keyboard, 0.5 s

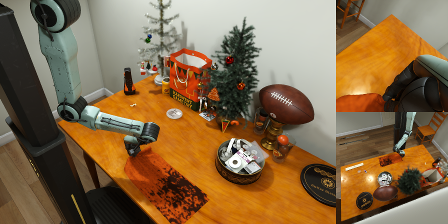R -170 965 826, 0 100 0, -68 0 73, 0, tips 21 54 146, 30 66 152, 6 62 150, -16 59 145. Camera 1759, 0 64 77, 100 0 0

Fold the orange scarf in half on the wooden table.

> z27 thumb -4 -49 16 index 1 39 9 middle -1 26 4 ring 0 21 0
